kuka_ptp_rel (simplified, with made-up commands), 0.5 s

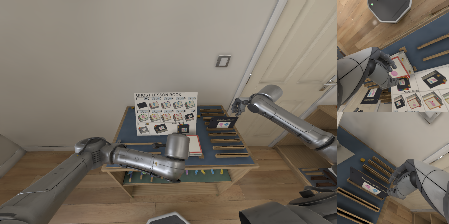R joints 7 71 -5 111 51 -67 37, 576 -556 976, 0 0 -100, 98 -18 0, 18, tips 16 34 134, 25 68 135, 6 68 135, -12 69 131. L joints 59 12 -81 125 29 -98 -66, 458 -139 946, 87 -20 -44, 48 21 85, 28, tips 15 -29 134, 26 -73 135, 7 -73 135, -11 -43 71. Torso joints 758. Base. Head -12 41. Camera 137 -21 1464, 73 -15 -66, -20 -98 0

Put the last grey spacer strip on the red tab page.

R: PTP_REL {A1 0.00, A2 0.14, A3 0.14, A4 0.06, A5 0.19, A6 -0.08, A7 -0.01}
L: PTP_REL {A1 -2.17, A2 6.92, A3 10.21, A4 2.01, A5 14.18, A6 -1.30, A7 6.96}
L: GRIP(28.5)
SET_torso({t1 -1.6})
